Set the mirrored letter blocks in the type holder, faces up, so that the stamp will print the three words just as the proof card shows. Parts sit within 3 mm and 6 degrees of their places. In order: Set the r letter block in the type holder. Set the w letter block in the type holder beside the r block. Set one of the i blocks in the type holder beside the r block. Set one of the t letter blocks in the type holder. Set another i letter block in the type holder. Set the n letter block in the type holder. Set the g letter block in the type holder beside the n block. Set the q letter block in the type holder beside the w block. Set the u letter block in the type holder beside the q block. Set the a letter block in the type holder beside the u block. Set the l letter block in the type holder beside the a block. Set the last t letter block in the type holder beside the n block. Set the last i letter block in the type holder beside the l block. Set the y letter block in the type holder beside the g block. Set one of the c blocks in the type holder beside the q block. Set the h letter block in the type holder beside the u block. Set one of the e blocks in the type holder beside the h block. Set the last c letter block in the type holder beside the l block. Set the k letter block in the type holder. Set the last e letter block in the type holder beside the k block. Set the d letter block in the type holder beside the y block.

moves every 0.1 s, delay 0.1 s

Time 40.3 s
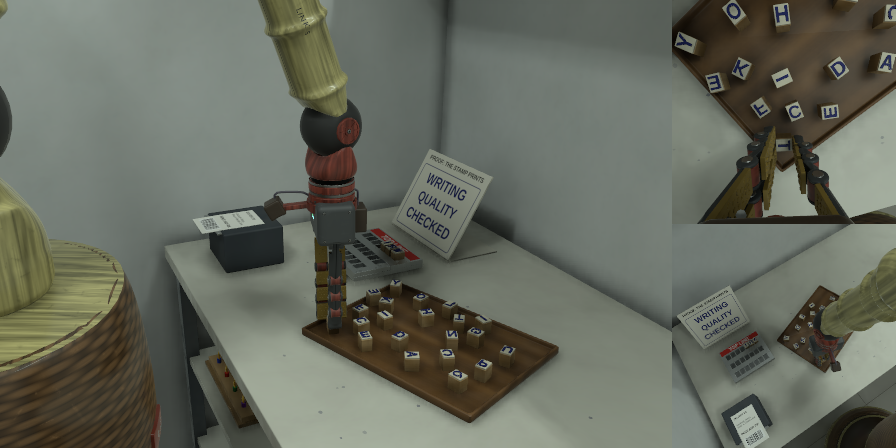C522 R496622473501600500516500401020e457460446

R500496499
R500488499
R500478501501498500500
R501467506500494500500
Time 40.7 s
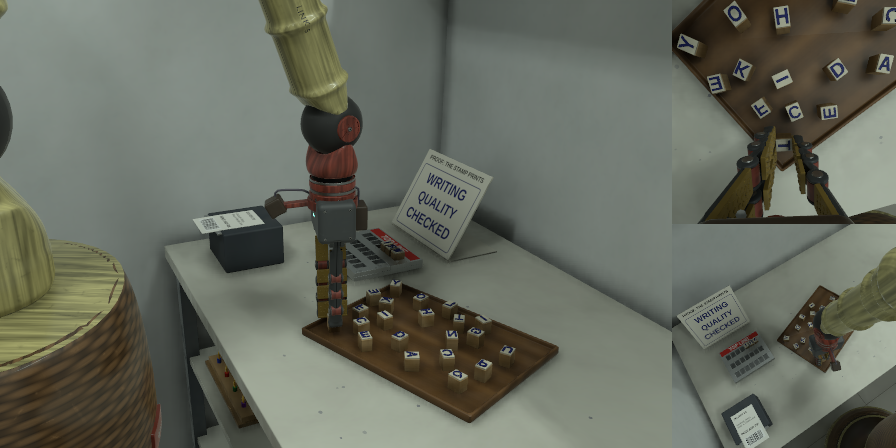C522 R497621473501600500516500401019e456459445

R503461515500488500500
R509465530500478500500
R513476542500469501500
R515487549499464501500
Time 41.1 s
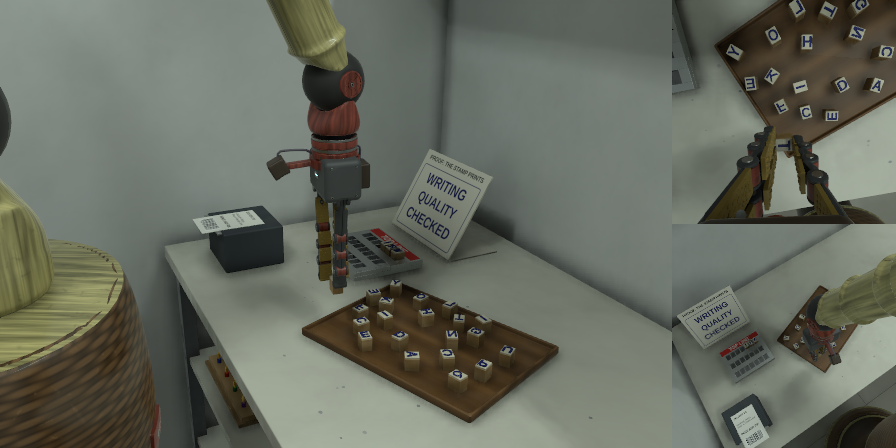C522 R498607480502600501533500406019e450452443

R516493551500463500500
R515496550501462500500
R514496550501462500500
R514497550501462499500
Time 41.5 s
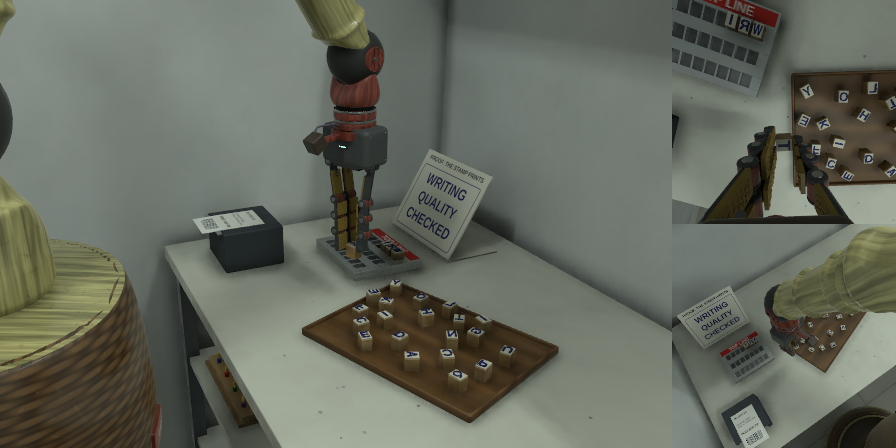C522 R505603501500600499577499436019e453456454

R514498550501463498500
R515499549501464498500
R514500547501465498500
R513503543501467498500
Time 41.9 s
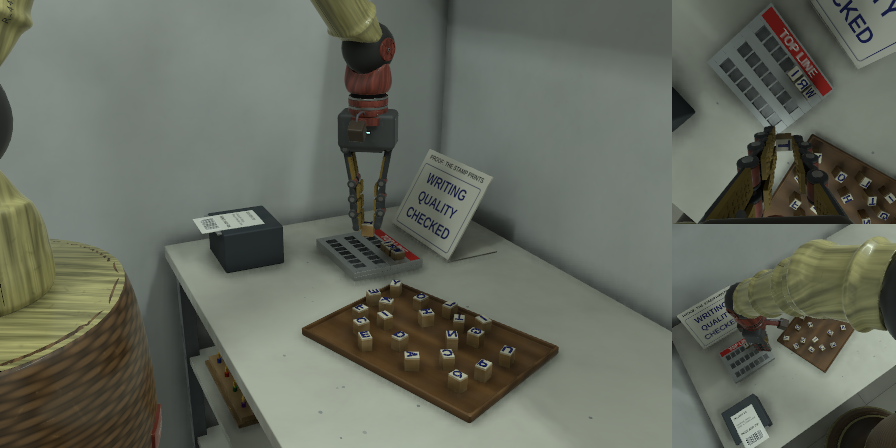C522 R511603523502600499599498486019e456465465

R511505538501470498500
R509509531501475498500
R507512525502481498500
R504515515502488498500
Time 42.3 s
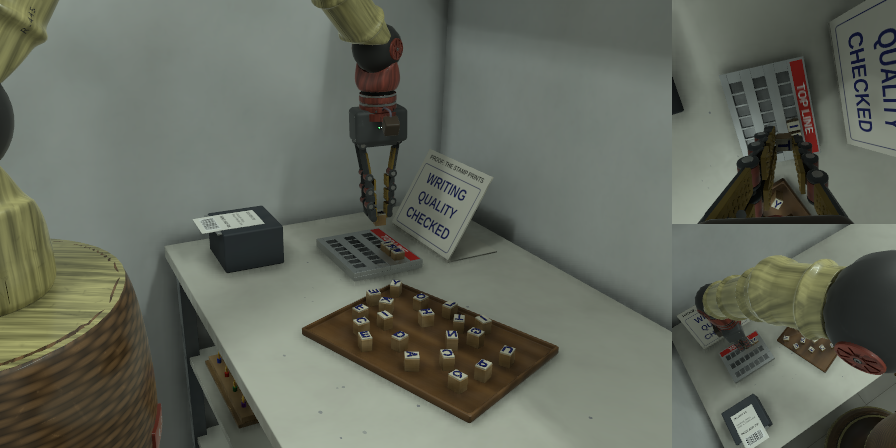C522 R516606540504600500596496529019e459474475

R502516507501493498500
R500513501501497499500
R499508499
R499502499
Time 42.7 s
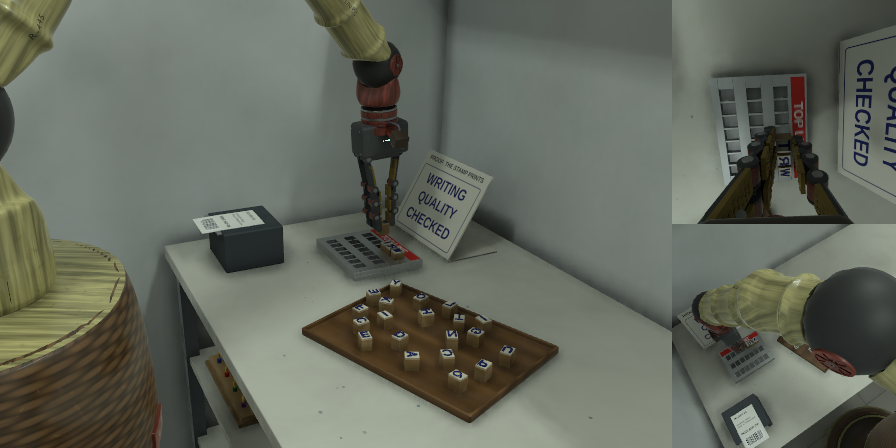C522 R518613545505600502591494541019e461480478

hold
hold
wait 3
R499499498
R498501498500499500500
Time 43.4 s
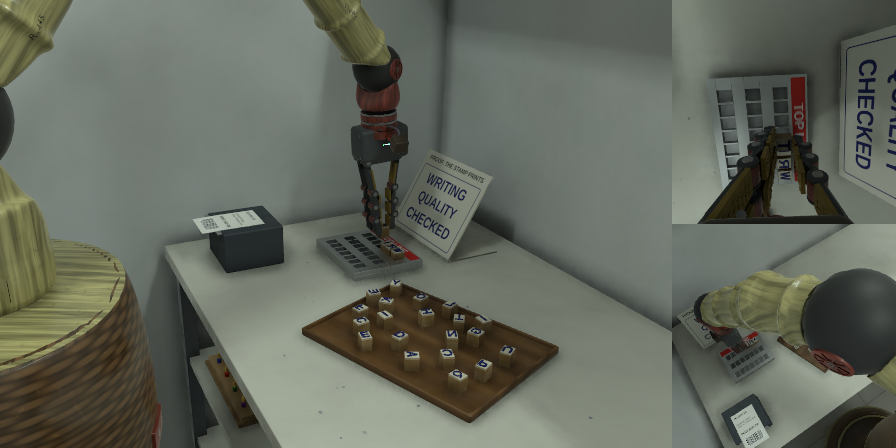C522 R518614545506600503591494541019e461480478

R498502498
R499503499
R499503499
R499503499
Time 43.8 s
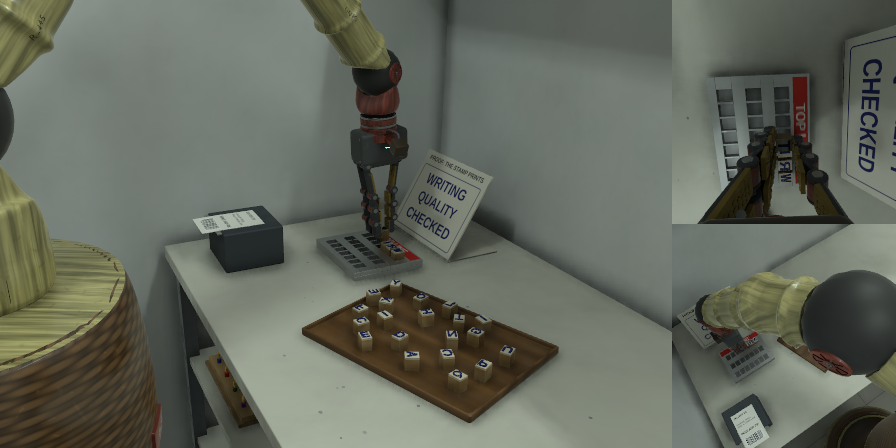C522 R518616545505600502591494542019e461481479

R499502499
R499502499
R500502499
R500502499
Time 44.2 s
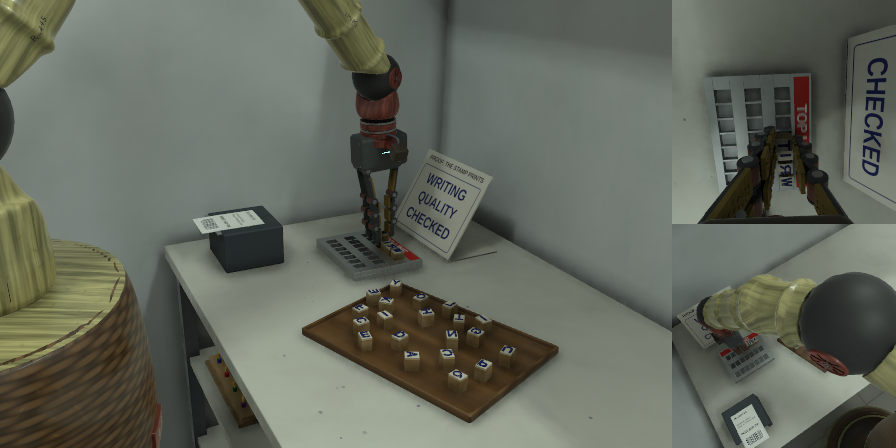C522 R517618545505600502591494542019e462482479

R500502499
R499503499499500501500
R499503499499500503500
R500503499499500504500
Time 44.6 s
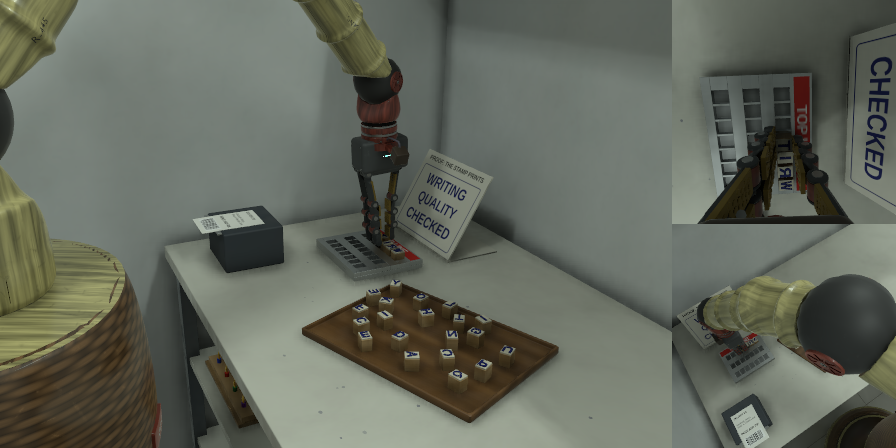C522 R518620545504600502591495542019e462484480

R501500499499500503500
hold
hold
R499498499500500499514
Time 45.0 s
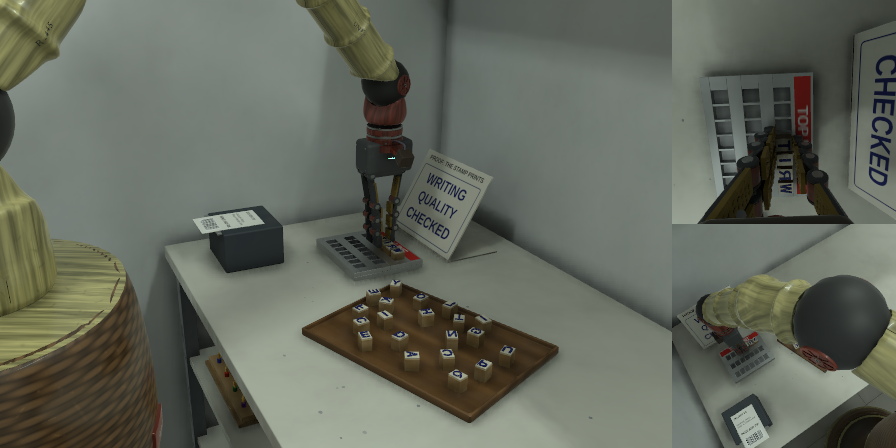C522 R518621545500600500591499542019e464486481

R499498499500500500505
hold
hold
R499496499
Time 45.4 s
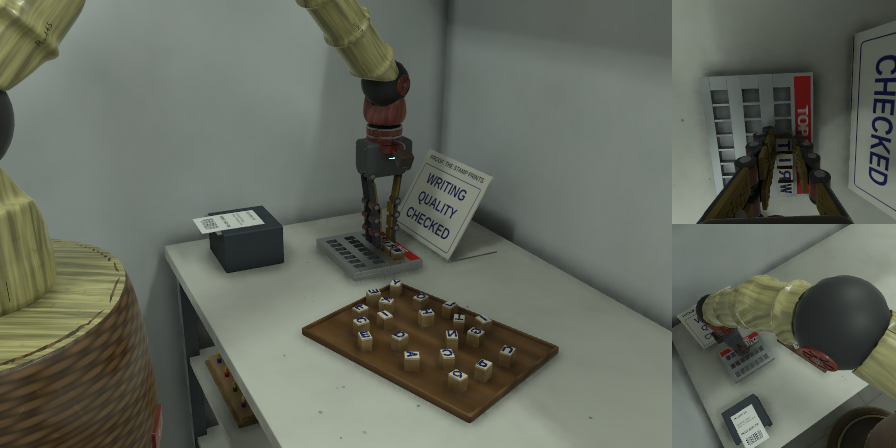C522 R518621545501600500591499542024e464486481

R499489499
R499480497500501500500
R499469488500506500500
R498465476500514500500
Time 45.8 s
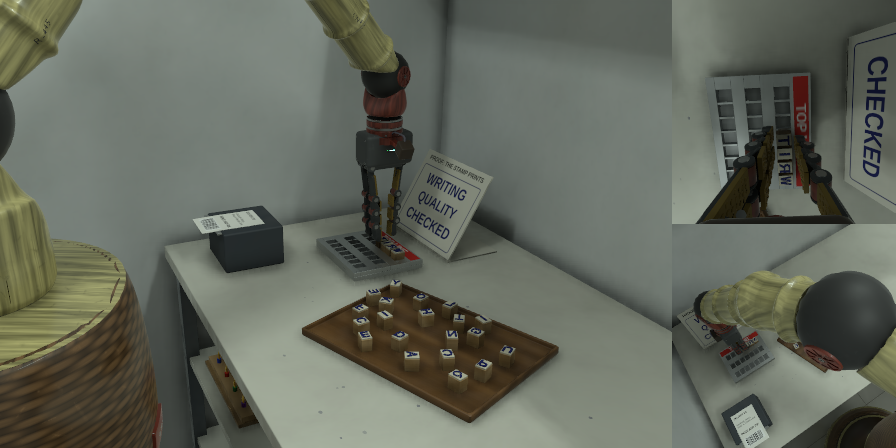C522 R518616544501600500591499541024e463484480

R498470462500523500500
R497482450500529500500
R497491444500533500500
R497495444500534500500
